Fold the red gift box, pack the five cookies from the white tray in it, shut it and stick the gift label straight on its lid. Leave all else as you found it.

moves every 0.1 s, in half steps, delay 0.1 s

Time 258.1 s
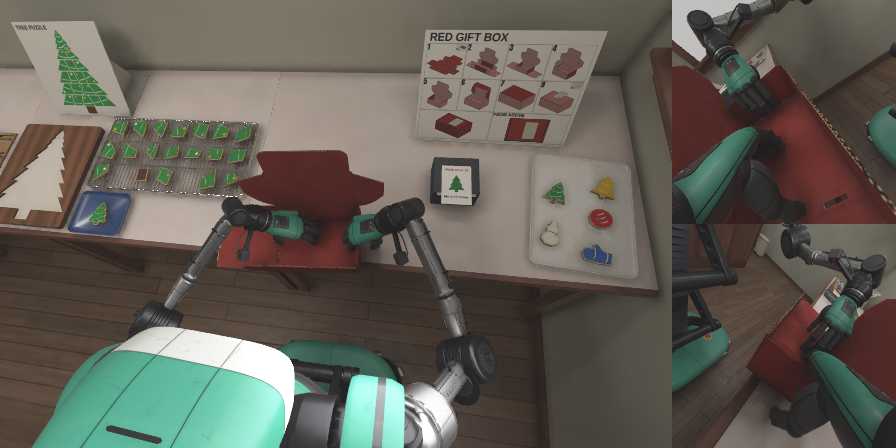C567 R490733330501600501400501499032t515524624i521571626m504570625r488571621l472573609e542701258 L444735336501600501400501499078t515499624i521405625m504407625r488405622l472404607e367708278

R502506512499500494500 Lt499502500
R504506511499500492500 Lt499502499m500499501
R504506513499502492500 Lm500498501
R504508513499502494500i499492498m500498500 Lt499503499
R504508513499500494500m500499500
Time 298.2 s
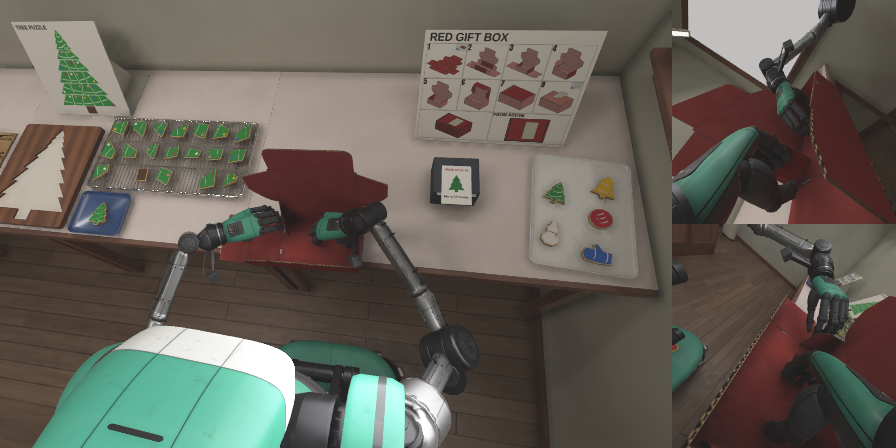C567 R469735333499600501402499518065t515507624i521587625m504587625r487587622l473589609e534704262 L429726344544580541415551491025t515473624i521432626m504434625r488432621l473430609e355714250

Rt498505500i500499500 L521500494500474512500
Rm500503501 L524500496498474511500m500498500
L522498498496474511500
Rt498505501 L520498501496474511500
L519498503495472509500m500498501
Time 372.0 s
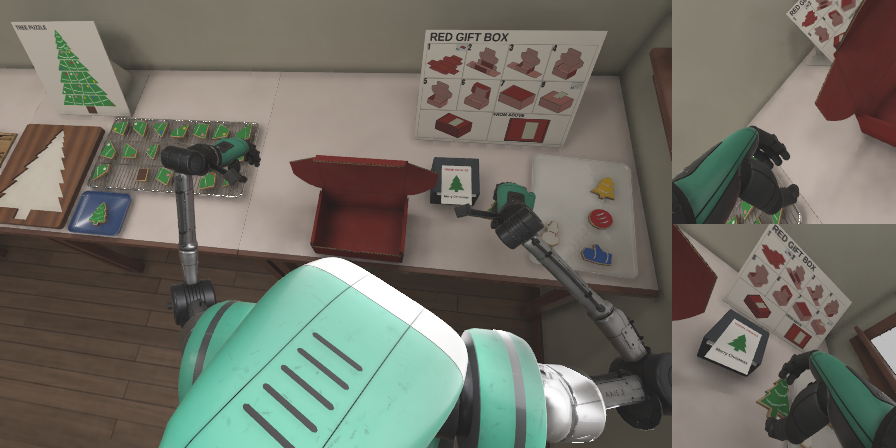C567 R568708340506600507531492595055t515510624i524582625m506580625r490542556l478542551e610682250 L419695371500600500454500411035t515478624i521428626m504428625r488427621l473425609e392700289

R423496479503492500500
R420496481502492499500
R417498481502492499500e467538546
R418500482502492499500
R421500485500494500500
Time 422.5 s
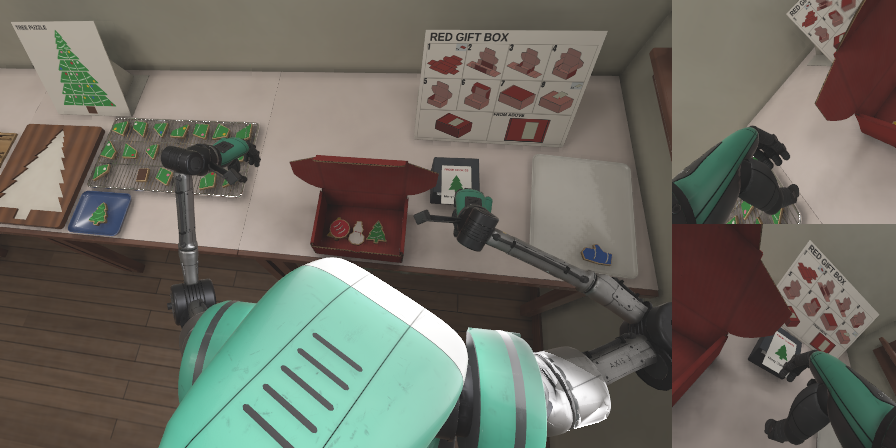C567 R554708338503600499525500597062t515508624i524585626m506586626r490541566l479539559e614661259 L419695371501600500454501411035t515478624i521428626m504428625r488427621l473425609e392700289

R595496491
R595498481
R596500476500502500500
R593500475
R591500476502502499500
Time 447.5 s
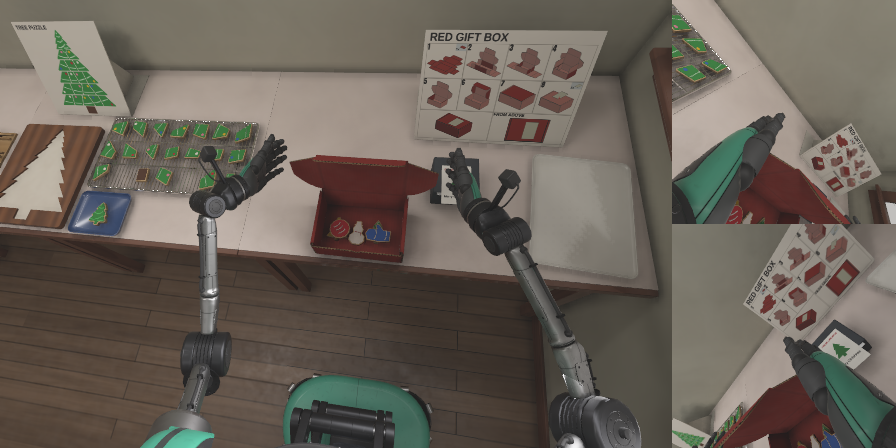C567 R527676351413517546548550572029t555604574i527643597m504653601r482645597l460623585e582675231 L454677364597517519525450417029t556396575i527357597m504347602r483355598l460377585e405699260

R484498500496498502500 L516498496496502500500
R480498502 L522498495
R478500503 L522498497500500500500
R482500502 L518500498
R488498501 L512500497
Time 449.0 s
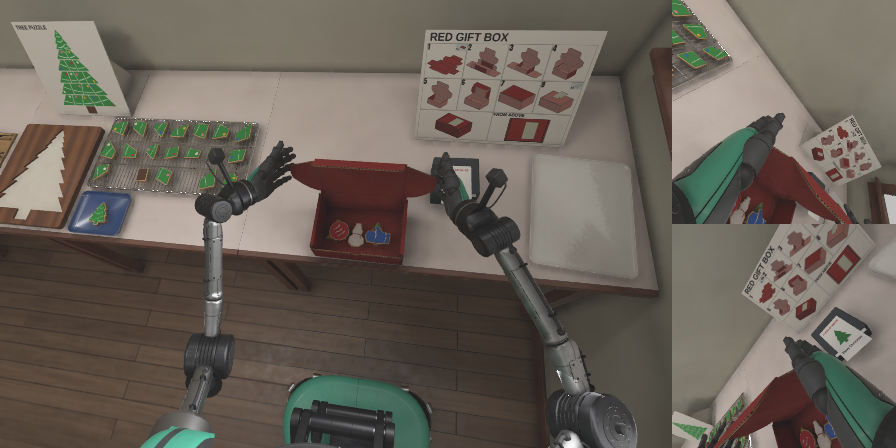C567 R521675348412517544546554571029t555604574i527643597m504653601r482646596l460623585e582676232 L459676359597518517524446419029t556396575i527357597m504347602r483354597l460377585e406701259

R495498491 L504498485
R495498491 L505498487
R495498495r500498503 L503498492r500503503
R496498498 L503498496r500503504
Rr500497504
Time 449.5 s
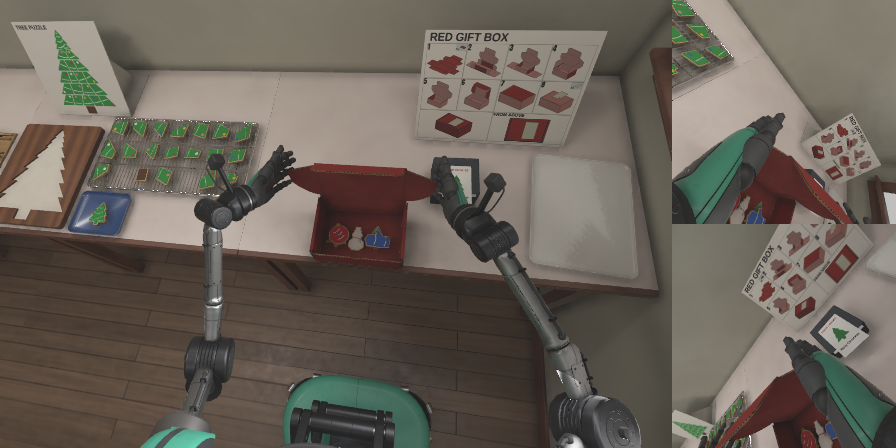C567 R520675346412518544546554570029t555604574i527643597m504653601r482646595l460623585e582676231 L460676356597518518525446419029t556396575i527357597m504347602r482354595l460377585e406702257

Lr501504504
Lr501504505
R494500499r500496505 L504500500r501505505
R492502499 L506502499
R490502499 L506504497r500505506
R490502499r500495506 L508502497
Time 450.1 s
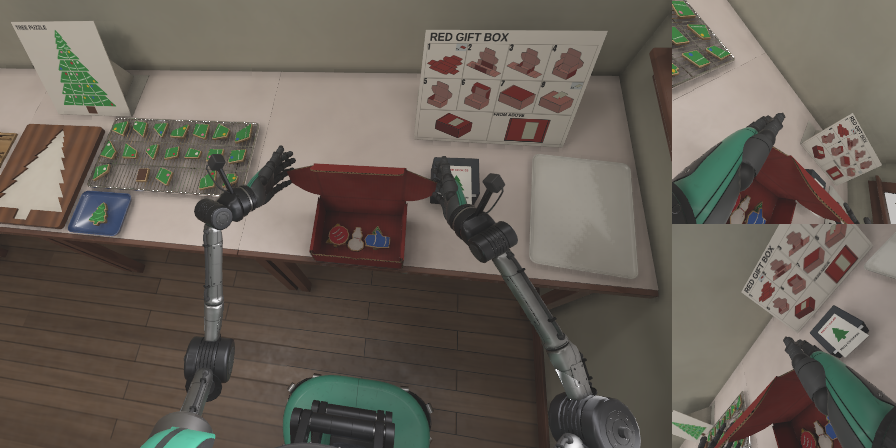C567 R519676346412518544547554570029t555604574i527643597m504653601r482647595l460623585e582676231 L460676356597518518525446419029t556396575i527357597m504347602r483354596l460377585e406703257

R490502499r500494506 L507502495
R490504499 L507502495
Rr499494506 L507504493r500506507
L507502493r499506507
Rl500499501 L507502491r499506507
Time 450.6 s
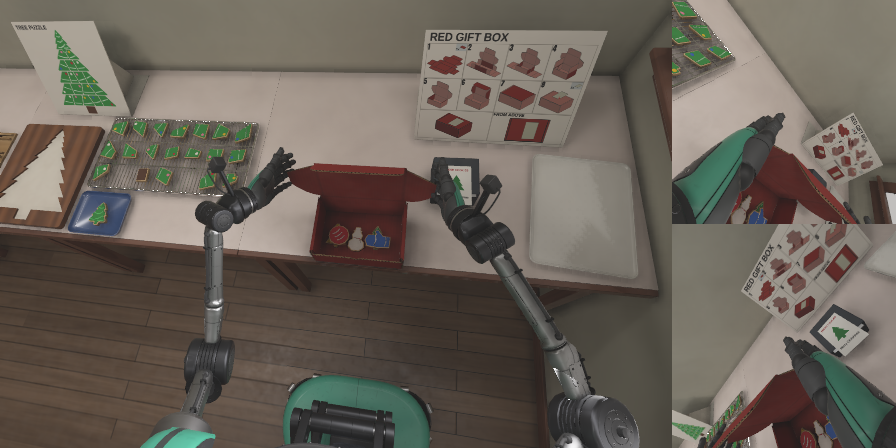C567 R519676346412518544547553570029t555604574i527643597m504653601r483644598l460623585e582676231 L460677355596519518526447419029t556396575i527357597m504347602r484354596l460377585e405703256

R494500499l501499501 L507502493r498507507
Rl501500500 L507502493
R496502498l500501500 L507502493r498506507
Re504496500 L507502493r498506506
R494500499 L507500493r498505505
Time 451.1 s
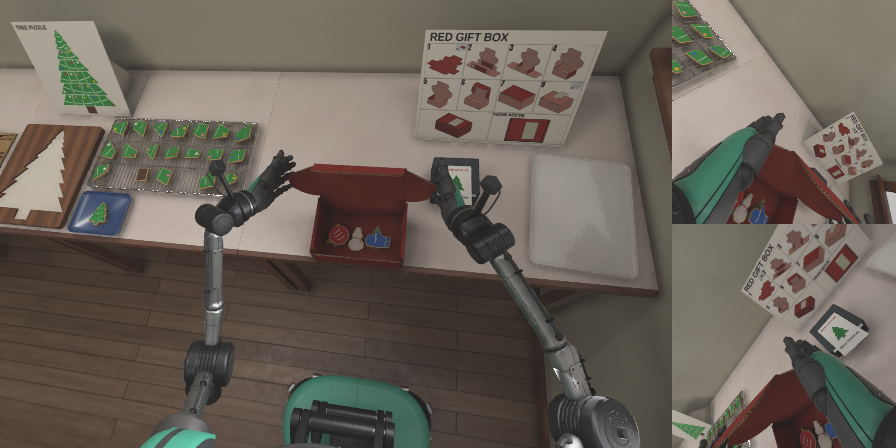C567 R519676346412518544547553570029t555604574i527643597m504653601r483644598l460623585e582676231 L460677353596519518526447419029t556396575i527357597m504347602r483356598l460377585e405704255

R494500499
R494502497l500501499 L505498495l500500501
Rr498497505
hold
Rl501501499 Lr500503504l500502502
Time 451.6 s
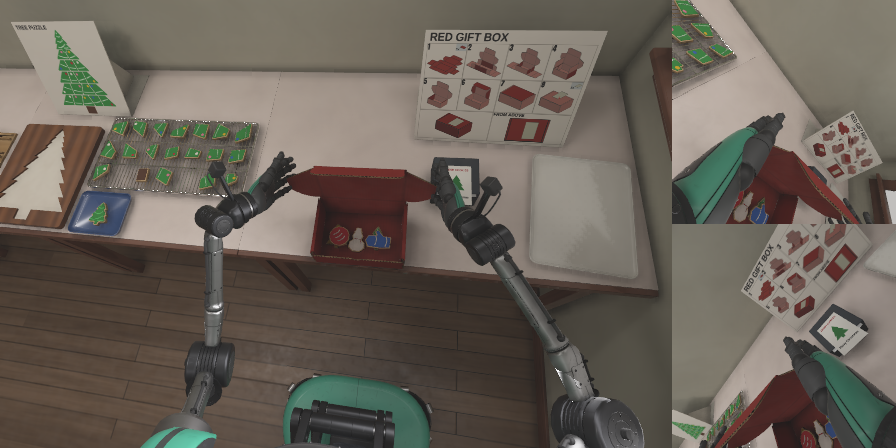C567 R519676345412518544547553570029t555604574i527643597m504653601r482645597l460624585e583675231 L460677352597519518525447419029t556396575i527357597m504347602r481357599l460377586e405705255

Rr499497504
Rr499496505l501500499 Lr500502503
R492500499r499495506 L508500497r500502503l500500499
R492500497r499495506 L507500495r501502502l500499498
R489500495l501500500 L507500493r501504505
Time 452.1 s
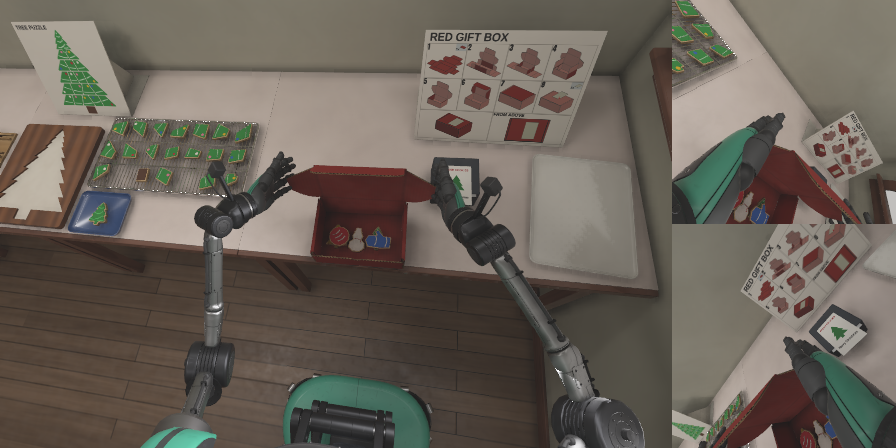C567 R519676345412518545547553570029t555604574i527643597m504653601r482646597l460623585e583675230 L460677352597519518526447419029t556396575i527357597m504347602r482354597l460378585e405705255

R489500495r499495505l501499501 L507500491r501507507l501500500
R491500493 L509500491r500507507l500499500
R491502491r499496504 L507500491r500502501
R491500489r499496503 L507498489r500501500
R489500489 L507498489r499500499l500502501
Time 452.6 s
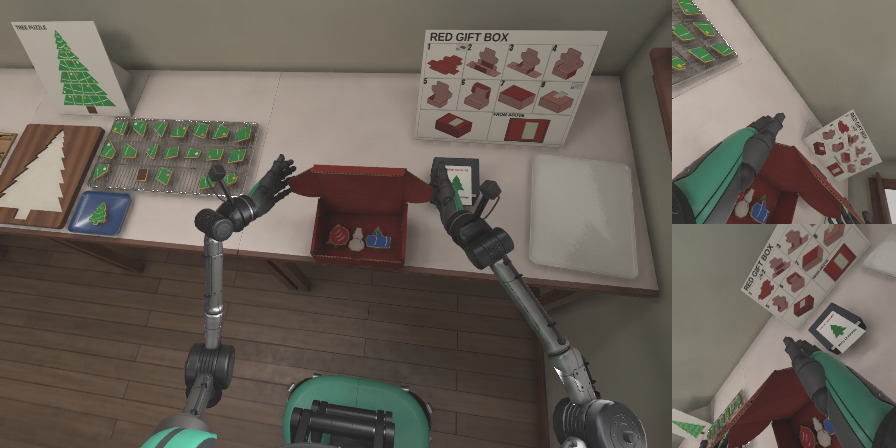C567 R518676343412518544547553570029t555604574i527643597m504653601r482643599l460622585e584675229 L460677350597518518525446419029t556396575i527357597m504347602r483357599l460376584e405706254

R489500489r499498502 L507498489l501503503
R489500489r499497503 L507500489r499501501l500501501
R491500491r499497503 L509500489r500500501
R491500491r499498502 L509500489
R489500489r499498502 L508500487
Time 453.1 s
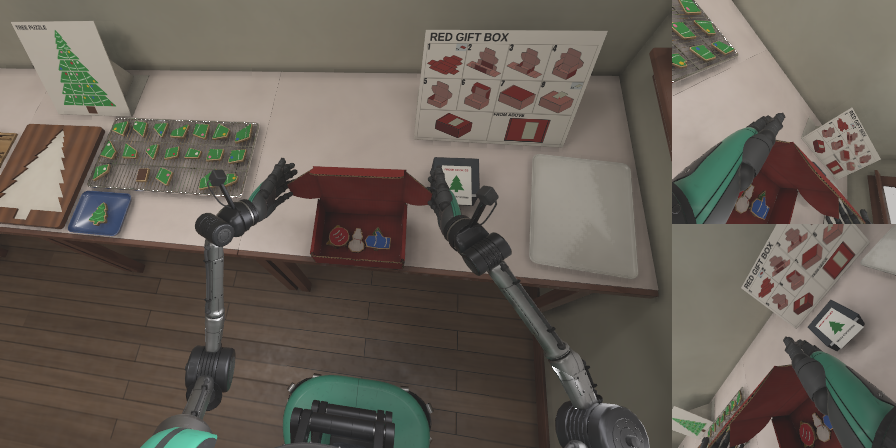C567 R516676341412518544546554571029t555604574i527643597m504653601r482642600l460622585e585675228 L461677347597518518525446419029t556396575i527357597m504347602r482354596l460376584e405707252

R489500489r499499501 L508500487r500503504
R489500491l500500501 L511500489
R489500491 L511500489l501501501
R489500493r499499501 L513498488
R489500493r499500501 L513498490
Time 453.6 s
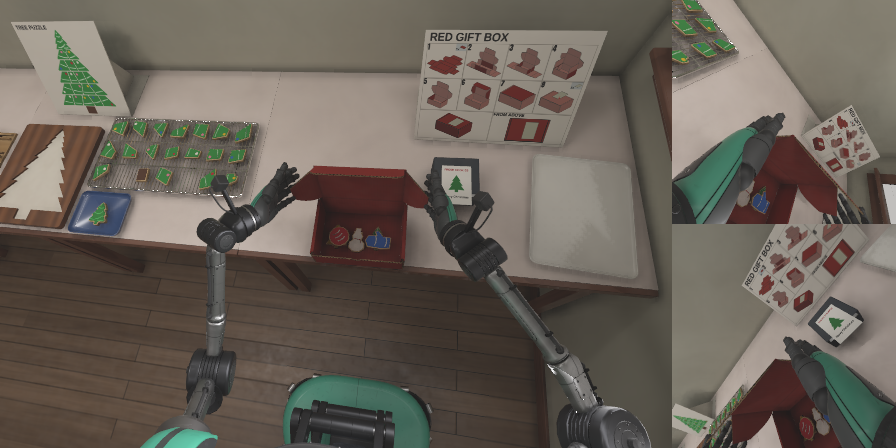C567 R514676338412518544546554571029t555604574i527643597m504653601r482642600l460623585e585676227 L463677344597518518525446419029t556396575i527357597m504347602r482355598l460378586e405708251

R487500493 L511500491l500500499
R489500495r499500500 L509500493
Rr499501499 L505500495
hold
Lr499501501l500500501
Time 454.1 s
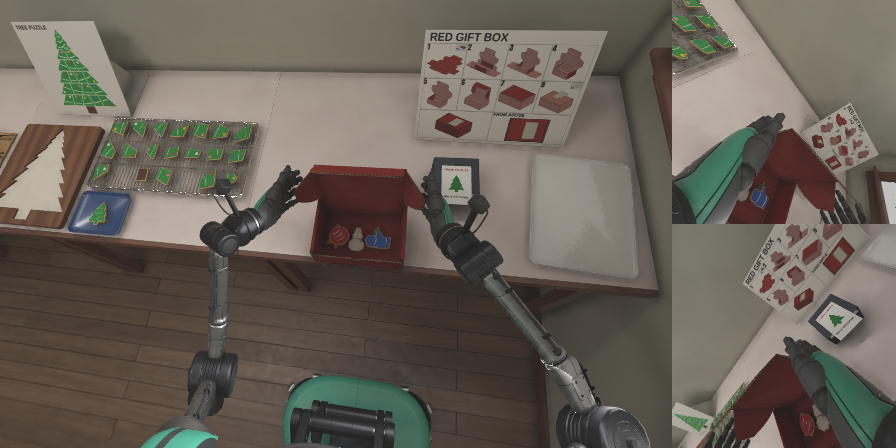C567 R512676337412518544546554571029t555604574i527643597m504653601r482645597l460623585e585676227 L465677342597518518525446419029t556396575i527357597m504347602r483356598l460378585e406709250

Rl500501500
R496500500
R494500497 L504498498
R489500495l501497503 L507498495r500501500
R489498495r500499501l500500499 L509500493l500500499
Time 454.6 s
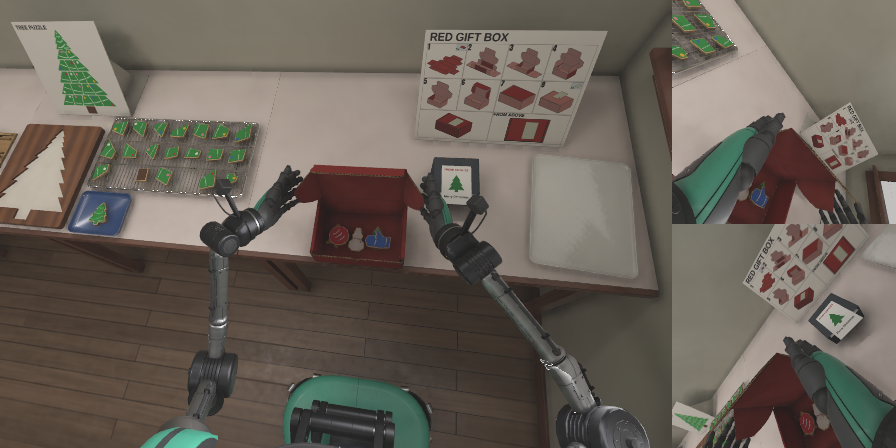C567 R511676337412518544546554571029t555604574i527643597m504653601r482646596l460622587e585676227 L465676342597518517524446419029t556396575i527357597m504347602r482356598l460377585e406709250

R489498495 L509500491
R489498495r500498502 L507500491r500502502
R489500495 L507500493l500499500
R491500495r500498503 L507498493r499502502l500500501
R493500495r500498502 L507498493
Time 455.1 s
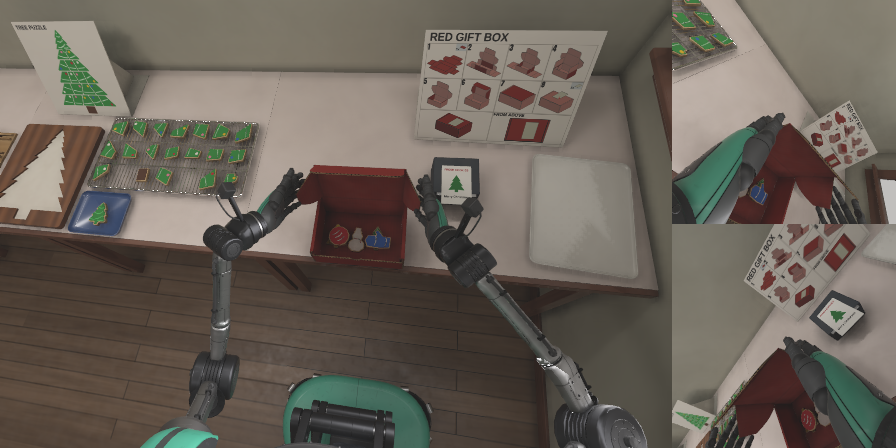C567 R509676336412517544546554571029t555604574i527643597m504653601r482645597l461621588e584677228 L467676340597518517524446419029t556396575i527357597m504347602r483356598l460376584e406710249

R493498495 L507500493l500500499
R491498495 L507500495l500501500
R489498495r501499502 L507500495r499501502
R490500497r501498503 L507500495l500500501
R490500497 L507500495l500499500e492498499
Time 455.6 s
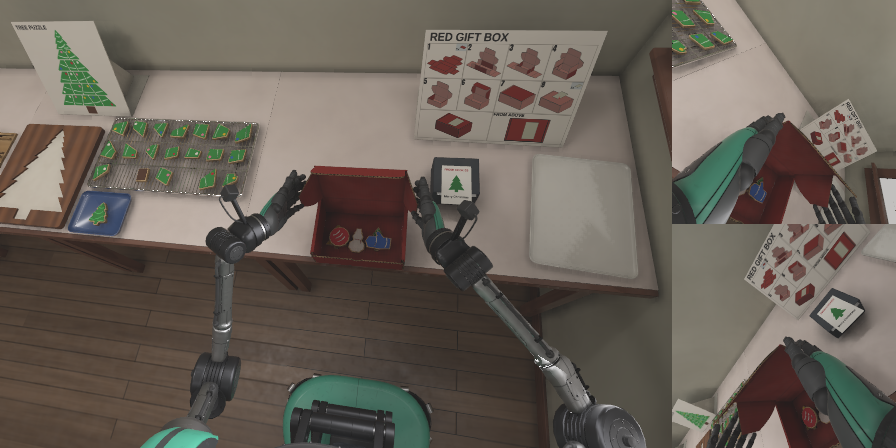C567 R507676334412517544546554571029t555604574i527643597m504653601r482646596l461621588e584677228 L469676339597518518525446419029t556396575i527357597m504347602r483355597l460377584e407710248

R492500497 L507500495r499501502l501500501e484496500
R490500499r500498503l499503496 L507500495e482496500
R490500499 L507498495r499502503l500501501
R492500499r500498502l499503495 L508498497r499503504e492498501
R492500499r500496504l499503495 L508500497r499504505
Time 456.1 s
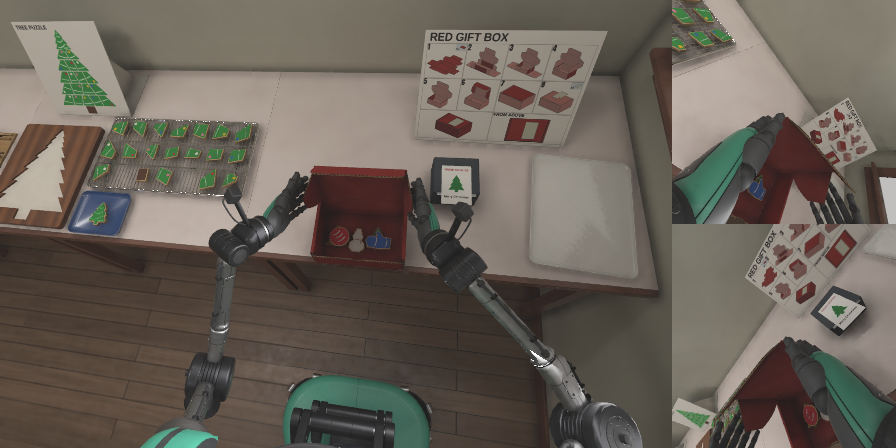C567 R505676334412517544546554571029t555604574i527643597m504653601r483647595l460620589e583678228 L470676338597518518525446419029t556396575i527357597m504347602r482354597l460377586e403709249

R490500499r500495505l500504494 L508500497r500505505
R490500499r499496504l500504494 L508500497r500505505
R490500499l501500500 L510498497
R490498497r499499499l500499500 L510498497r500501500
R492498497r500500499 L508498497r500500499
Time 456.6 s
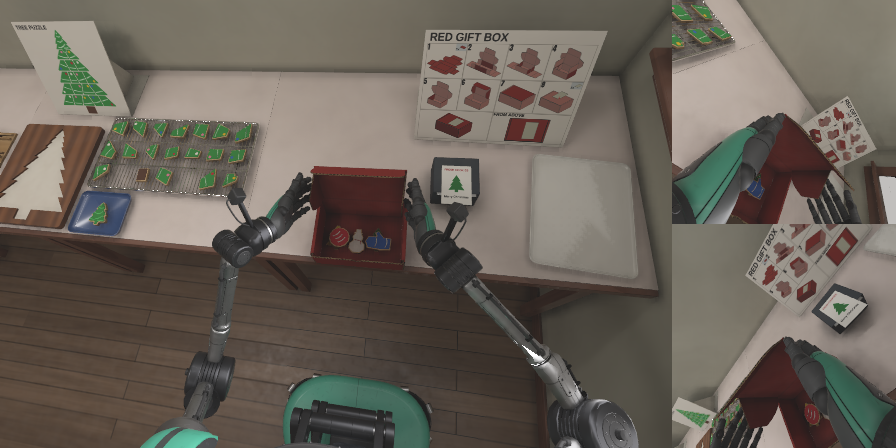C567 R503676334412517544546554571029t555604574i527643597m504653601r483642602l461620589e582678229 L472676337597518518525446419029t556396575i527357597m504347602r482356599l460377586e404709249

R494500499r500500498l499503496 L508500497r500500499
R494500501r500501497 L508500499
R494500501r500503495 L508500499r500500501
Rr499504494 Lm500501502r501500500
Rm500499502r499504493 Lr501501501
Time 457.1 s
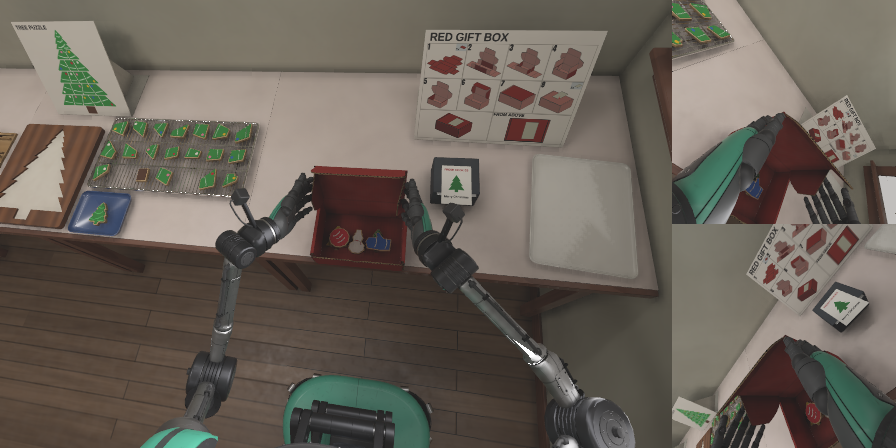C567 R502676334412517544546554571030t555604574i527643597m504654601r483643601l461621588e582679230 L474676337597518518525446419030t556396575i527356596m505345600r482354596l460377586e405710249

Rr499505492 Lm500502503r501502503
R498500500r499505491 Li499501501m499503503r500501502
Rr499505490 Lr500502503
Rr500503496 Li499501501r500502503
Ri500499501r500499501
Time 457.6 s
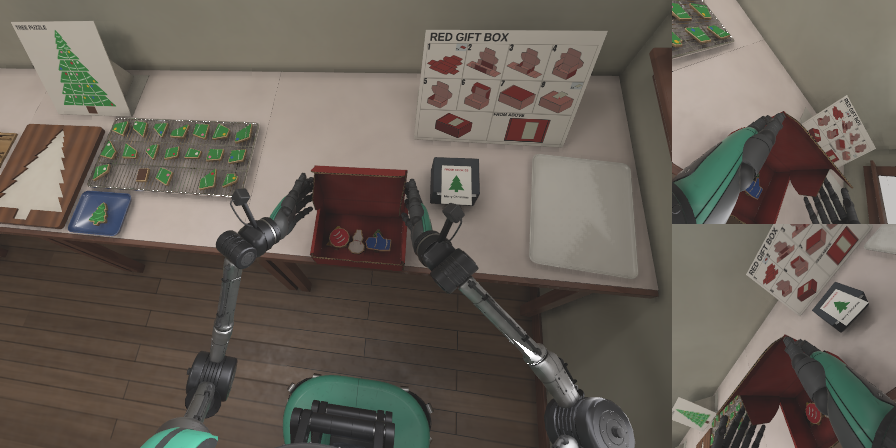C567 R502676334412518544546554570031t555604574i527644596m505655600r482649592l461621588e582679230 L474676337597518518525446419030t556396575i527356596m505346601r482355597l460377586e405710249

Rr501496506 Li500501501m499503503r500502502
Li500501502r500505505
Ri500499502m499497503 Lr500504504
Rm499497504r500499501 Li500500501m500503503r500501500
Rm499496504 Li500499499m500503503
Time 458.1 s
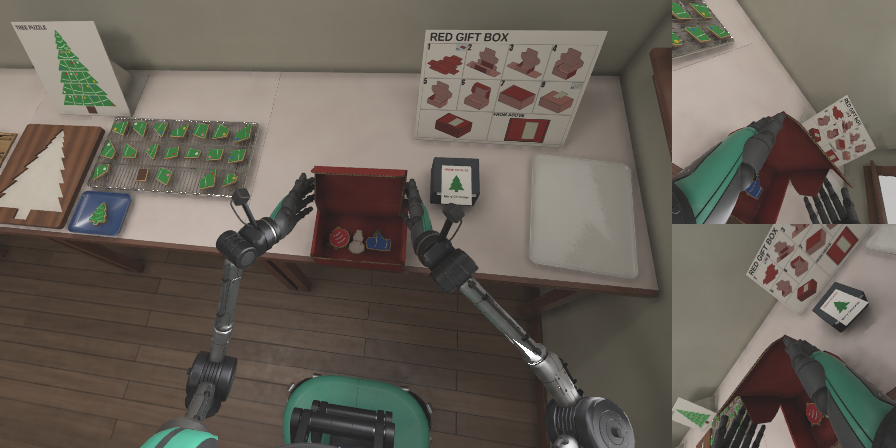C567 R502676334412518544546554570031t555604574i527644597m505655600r483645597l461621588e582679230 L474676337597518518525446419029t556396575i526357598m504347602r482357600l460377586e405710249

Ri499500500 Lm500503504r500499498
Ri500500499m499496504 Li500499498r501500500
R498500498500496502500 L500500498500502498500i500500499r500499499
R503500496498490504500i500499501 L498500498500504496500m500503503r500499499
R509498493499484506500m499496505 L494500499497508494500
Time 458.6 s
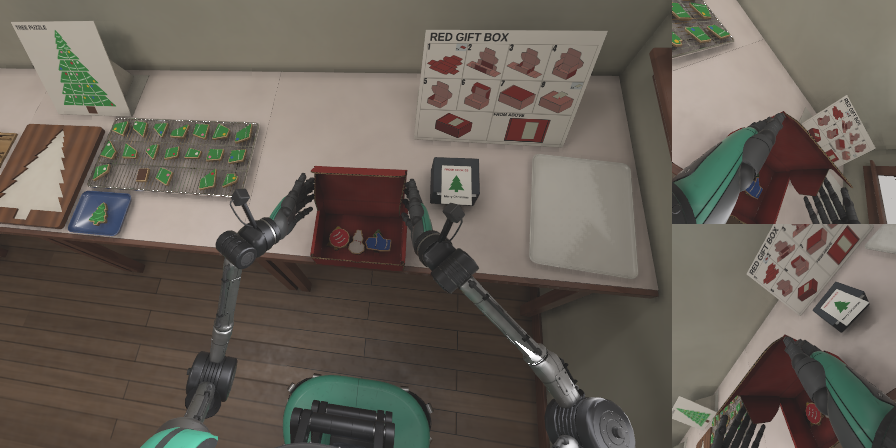C567 R502676333411517542544554572030t555604574i527644596m505654601r483645597l461621588e582678229 L473676337597517517524446419029t556396575i526358598m504347602r482356598l460377586e405710248

R511498495499482506500m499495505 L492500499497512492500
R512498497499484508500m499495505l500499500 L490500499497514492500i501498497
R509498495499486508500m499495505e509490491 L490500497497514492500
R507500493499488508500m499495506l499502497 L491500493497514492500i500498496m499502503
R503500488498492504500l499504495 L495500489i500498496
